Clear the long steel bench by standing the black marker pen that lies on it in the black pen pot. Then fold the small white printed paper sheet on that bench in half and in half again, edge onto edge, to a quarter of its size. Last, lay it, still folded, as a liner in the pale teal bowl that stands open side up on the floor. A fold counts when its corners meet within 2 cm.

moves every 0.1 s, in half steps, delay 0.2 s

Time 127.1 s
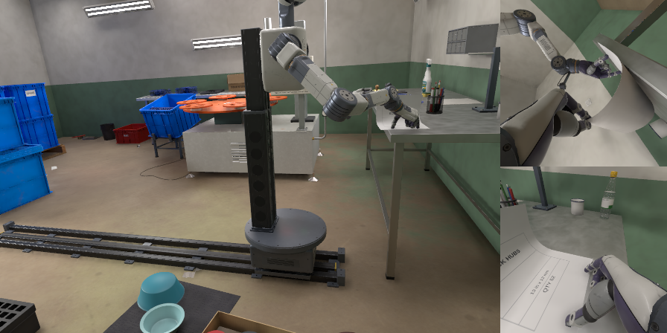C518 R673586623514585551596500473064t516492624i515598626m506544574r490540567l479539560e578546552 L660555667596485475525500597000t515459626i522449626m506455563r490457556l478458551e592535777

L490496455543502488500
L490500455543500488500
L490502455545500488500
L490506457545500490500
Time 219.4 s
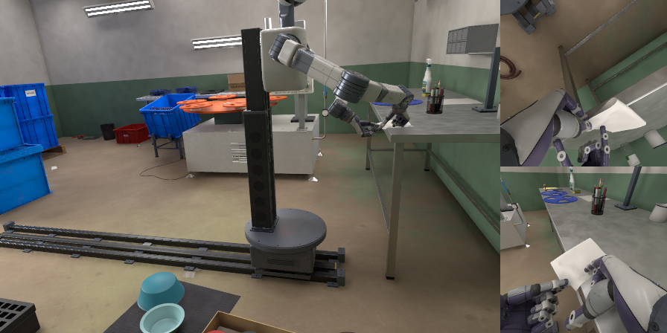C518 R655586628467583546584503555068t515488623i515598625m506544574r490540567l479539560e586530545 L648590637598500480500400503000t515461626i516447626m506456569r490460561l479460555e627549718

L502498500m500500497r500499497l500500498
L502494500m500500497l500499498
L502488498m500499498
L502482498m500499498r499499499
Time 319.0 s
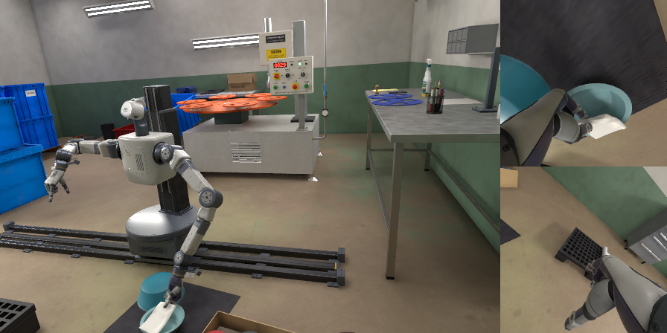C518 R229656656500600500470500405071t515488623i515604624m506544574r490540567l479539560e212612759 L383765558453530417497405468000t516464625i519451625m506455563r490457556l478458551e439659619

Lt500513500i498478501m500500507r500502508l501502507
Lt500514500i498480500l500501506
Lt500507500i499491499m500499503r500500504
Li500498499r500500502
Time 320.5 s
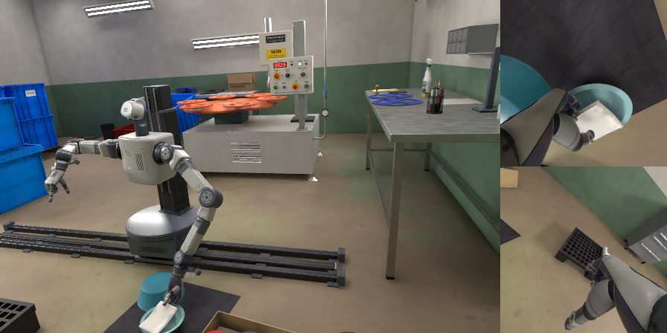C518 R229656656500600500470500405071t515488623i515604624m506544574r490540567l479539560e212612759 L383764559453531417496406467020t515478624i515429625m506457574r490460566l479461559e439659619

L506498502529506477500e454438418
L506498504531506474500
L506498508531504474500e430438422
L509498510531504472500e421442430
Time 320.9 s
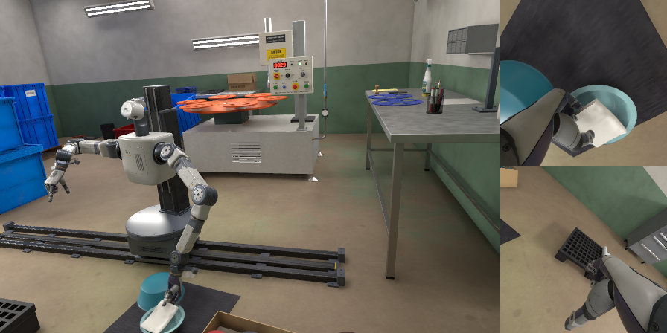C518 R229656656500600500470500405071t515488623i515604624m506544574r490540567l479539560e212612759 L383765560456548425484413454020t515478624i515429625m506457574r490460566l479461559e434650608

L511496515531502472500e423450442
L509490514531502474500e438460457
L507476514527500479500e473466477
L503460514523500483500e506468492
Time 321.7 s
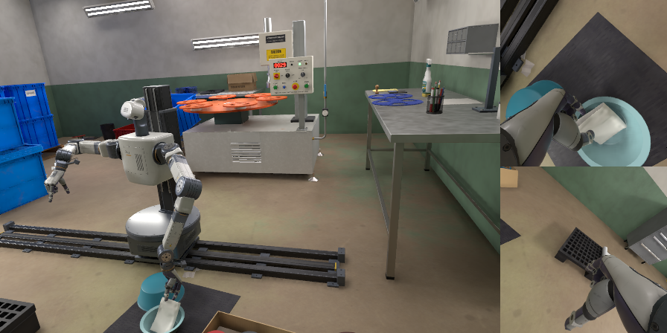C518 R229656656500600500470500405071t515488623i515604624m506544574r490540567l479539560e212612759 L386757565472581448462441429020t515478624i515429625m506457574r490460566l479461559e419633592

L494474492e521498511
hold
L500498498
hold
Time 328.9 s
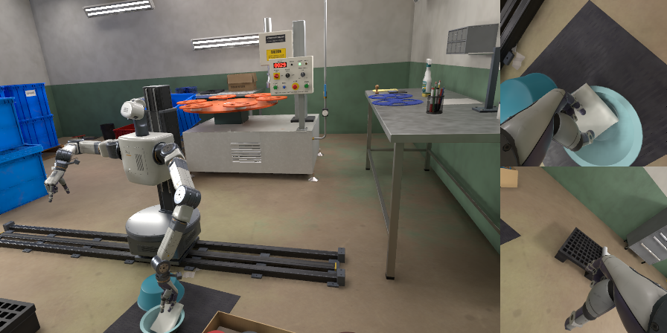C518 R229656656500600500470500405071t515488623i515604624m506544574r490540567l479539560e212612759 L382767556473581449461442428020t515478624i515429625m506457574r490460566l479461559e415646595

L493528490
L493526490
L495524490
L493524490
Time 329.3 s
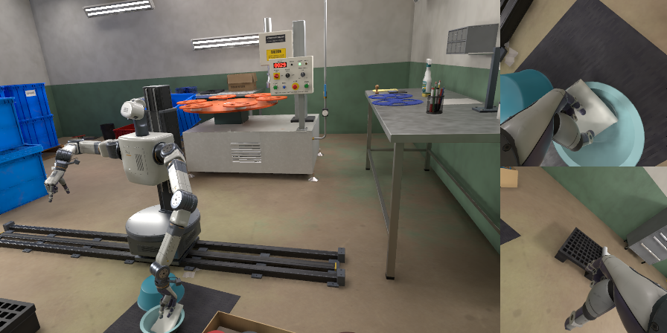C518 R229656656500600500470500405071t515488623i515604624m506544574r490540567l479539560e212612759 L381773554472581449461442428020t515478624i515429625m506457574r490460566l479461559e410652596

L496520492
L494514494
hold
Li500501501
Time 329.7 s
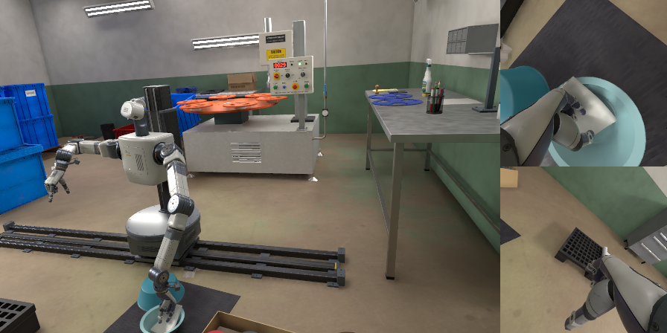C518 R229656656500600500470500405071t515488623i515604624m506544574r490540567l479539560e212612759 L380778552472581449461442428020t515478624i515429625m506457574r490460566l479461559e406658598

hold
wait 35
L500502500
L500504500
L500506500
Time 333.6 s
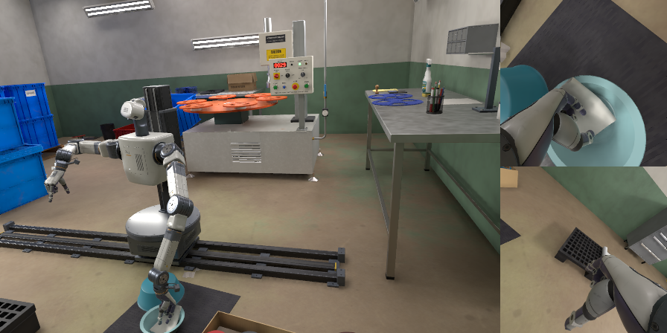C518 R229656656500600500470500405071t515488623i515604624m506544574r490540567l479539560e212612759 L380779551472581449461442428020t515478624i515429626m506457574r490460566l479461559e405659598

L500506500
L500506500
L500506502
L500508502
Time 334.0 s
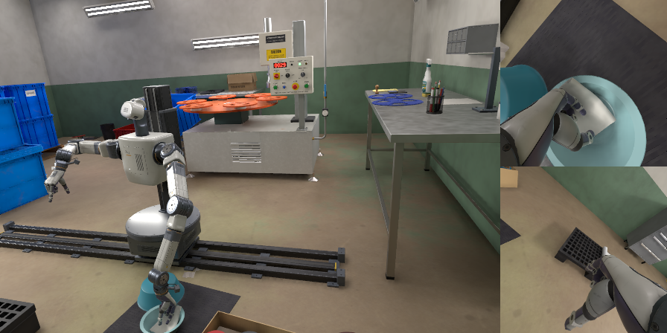C518 R229656656500600500470500405071t515488623i515604624m506544574r490540567l479539560e212612759 L380779551473581449461442428020t515478624i515429626m506457574r490460566l479461559e404659599

L500508500i500500499
L498506500e499514512
L498506500i499499499e507520518
L500506502e511524521
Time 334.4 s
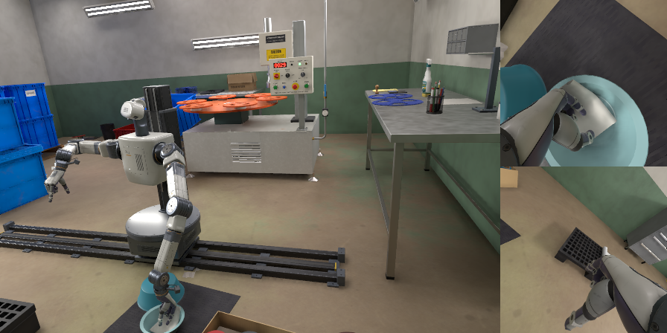C518 R229656656500600500470500405071t515488623i515604624m506544574r490540567l479539560e212612759 L380781551473581449461442428019t515478624i515430626m506457574r490460566l479461559e403661600

L502506500i499498500
L500500500
L500500500i500497501
Li500496501
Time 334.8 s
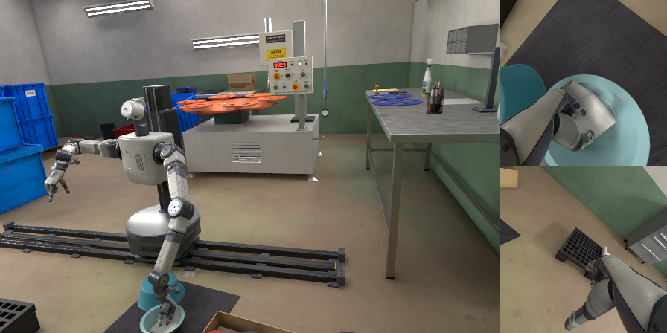C518 R229656656500600500470500405071t515488623i515604624m506544574r490540567l479539560e212612759 L379782551473581449461442428019t515478624i515431624m506457574r490460566l479461559e405664603

hold
hold
Li499496501
hold
hold
L500502498i500495501
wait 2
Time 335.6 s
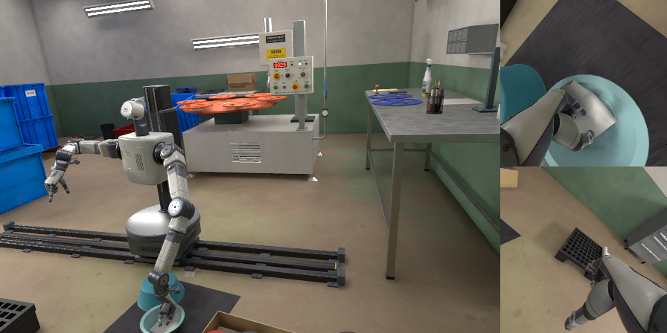C518 R229656656500600500470500405071t515488623i515604624m506544574r490540567l479539560e212612759 L379781551473581449461442428019t515478624i515430625m506457574r490460566l479461559e405664603

hold
hold
hold
hold
hold
Li499495500
L500504500
hold
Li500495501
hold
hold
hold
hold
Li499494501
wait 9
Li500494500
hold
hold
hold
Li499494501
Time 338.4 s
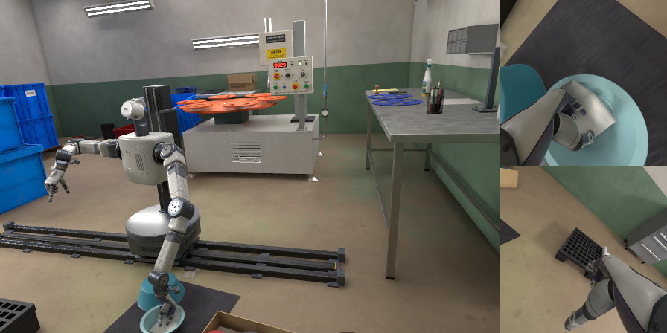C518 R229656656500600500470500405071t515488623i515604624m506544574r490540567l479539560e212612759 L379781551473581449461442428020t515478624i515429625m506457574r490460566l479461559e405664603

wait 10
Li499494501
hold
hold
L498504498496500502500
L496504494492500504500
L493504490490500507500
L491504488488502507500
L491504486486502507500
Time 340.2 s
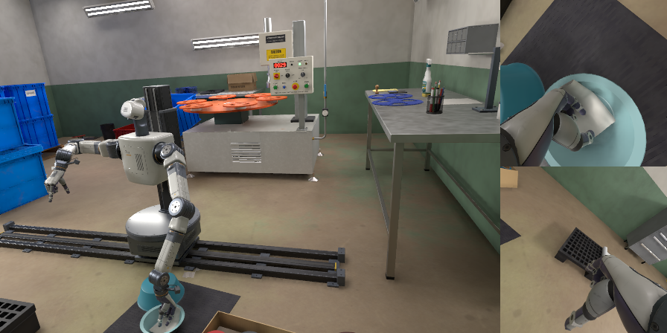C518 R229656656500600500470500405071t515488623i515604624m506544574r490540567l479539560e212612759 L379781550472579446462439430020t515478624i515429625m506457574r490460566l479461559e405664603

L491502486486500507500
L493502488490500507500
L494504492492500506500
L496504494
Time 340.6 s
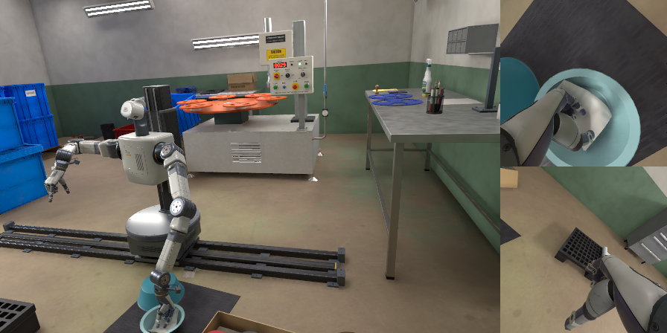C518 R229656656500600500470500405071t515488623i515604624m506544574r490540567l479539560e212612759 L377780547468573440465432436020t515478624i515428626m506457574r490460566l479461559e407664603

Li500496500
hold
hold
Li500496501
hold
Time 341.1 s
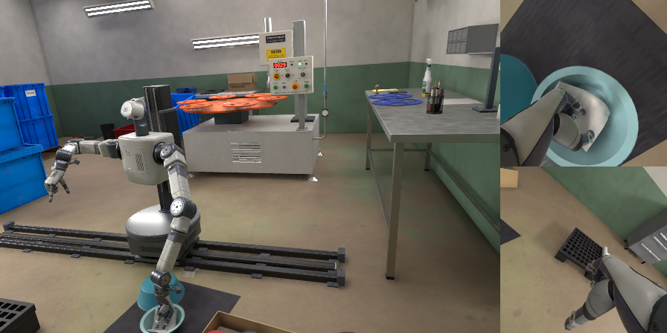C518 R229656656500600500470500405071t515488623i515604624m506544574r490540567l479539560e212612759 L377781547467571438466430437020t515478624i515429625m506457574r490460566l479461559e407664603

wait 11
Li499496500
hold
hold
Li499496501
hold
hold
hold
hold
hold
hold
hold
hold
Li500496500
hold
hold
hold
hold
hold
hold
hold
Li499496501
hold
L500498500
L500494502
L502484502
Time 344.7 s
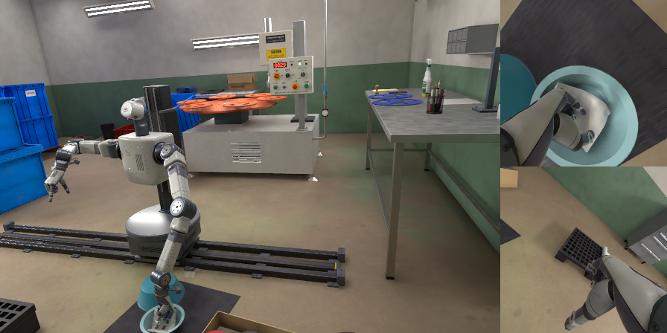C518 R229656656500600500470500405071t515488623i515604624m506544574r490540567l479539560e212612759 L377781546467571438466430437020t515478624i515429625m506457574r490460566l479461559e407664603

L502474502
L502458502502500498500i500501500
L502446506506500496500i501503499
L505436510508500496500
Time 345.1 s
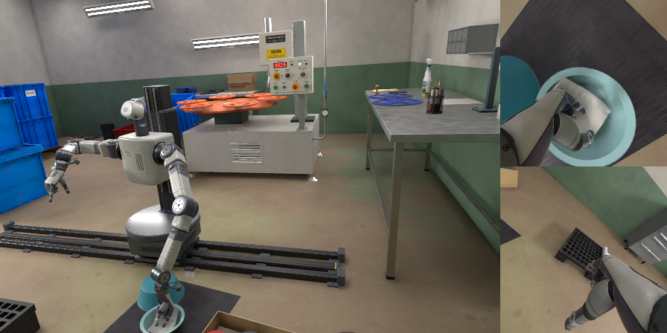C518 R229656656500600500470500405071t515488623i515604624m506544574r490540567l479539560e212612759 L377777547467571438466430437022t515478624i514425626m506457574r490460566l479461559e410662602

L511430519508500496500
L518424531506500496500i500501500e559436491
L522416543506500496500
L527410551506500496500
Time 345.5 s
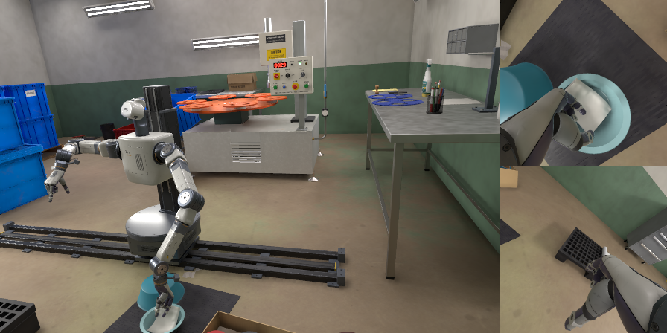C518 R229656656500600500470500405071t515488623i515604624m506544574r490540567l479539560e212612759 L379764550469575442464434434020t515478624i515429625m506457574r490460566l479461559e419652600

L529408554508500496500
L529408554508500496500
L527412551508500496500
L524424545506500498500
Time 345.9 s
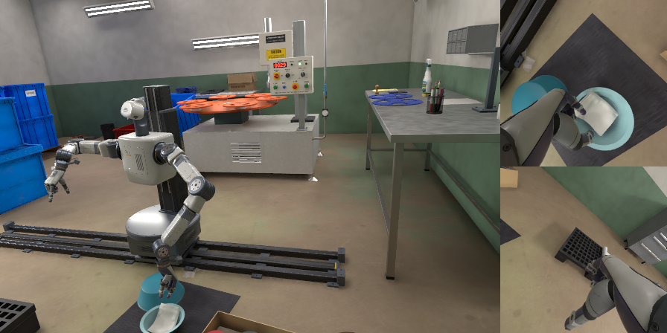C518 R229656656500600500470500405071t515488623i515604624m506544574r490540567l479539560e212612759 L384747560471578445462438431020t515478624i515429625m506457574r490460566l479461559e432639601

L518440535504500498500
L511466521
L506486508
L502498502502500500500
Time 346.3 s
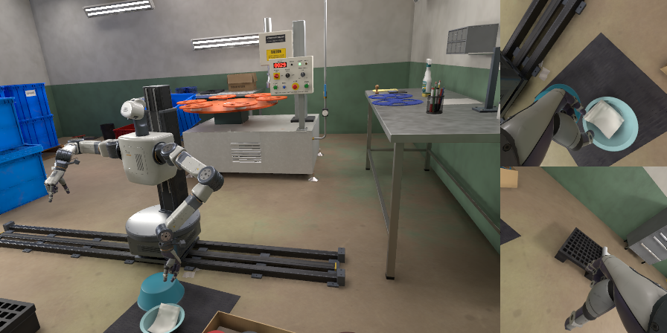C518 R229656656500600500470500405071t515488623i515604624m506544574r490540567l479539560e212612759 L388733568472580448461441429020t515478624i515429625m506457574r490460566l479461559e443629606

hold
hold
hold
hold
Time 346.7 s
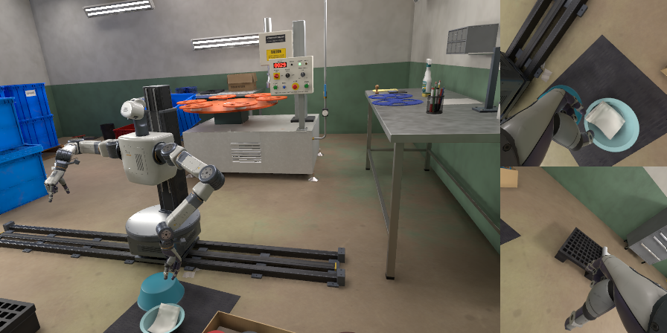C518 R229656656500600500470500405071t515488623i515604624m506544574r490540567l479539560e212612759 L389732569472581448461441429020t515478624i515429625m506457574r490460566l479461559e445628607

hold
hold
hold
hold
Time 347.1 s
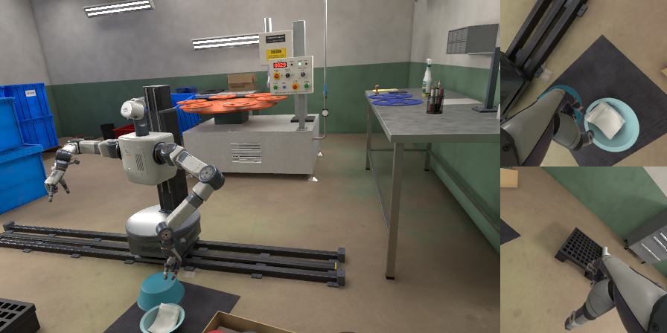C518 R229656656500600500470500405071t515488623i515604624m506544574r490540567l479539560e212612759 L389732569472581448461441429020t515478624i515429625m506457574r490460566l479461559e445628607

hold
hold
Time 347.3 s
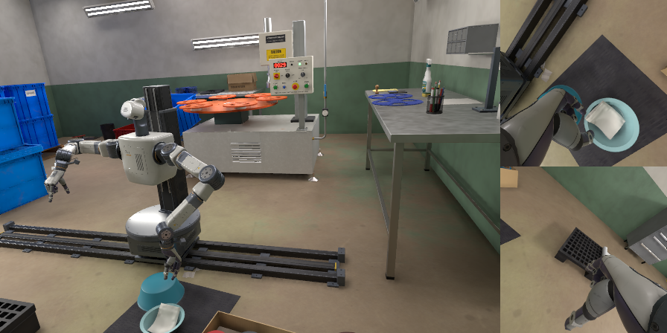C518 R229656656500600500470500405071t515488623i515604624m506544574r490540567l479539560e212612759 L389732569472581448461441429020t515478624i515429625m506457574r490460566l479461559e445628607

hold
hold
hold
hold
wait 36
done
